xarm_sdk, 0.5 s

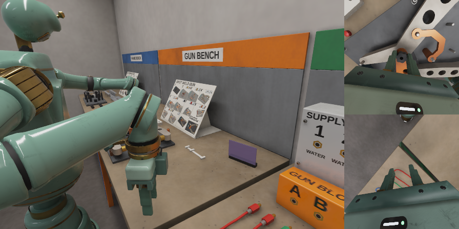R 271 -450 981, 0 0 -100, 56 83 0, 39. L 461 248 936, 0 1 -100, -66 -75 -1, 27. Base. Camera 167 -782 1287, 44 84 -30, 88 -48 -6
right.set_servo_cartesian([271.5, -450.0, 981.3, 180.0, 0.0, 146.2])
right.set_gripper_position(299)
left.set_servo_cartesian([461.3, 248.0, 936.0, -179.5, 0.2, -41.1])
left.set_gripper_position(210)
base.move(0.0, 0.0, 0.0)

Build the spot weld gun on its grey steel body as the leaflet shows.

right.set_servo_cartesian([270.9, -449.9, 981.5, 180.0, 0.0, 146.3])
left.set_servo_cartesian([460.9, 248.1, 937.1, -179.5, 0.1, -8.6])
left.set_gripper_position(310)
base.move(0.0, -0.1, 0.0)
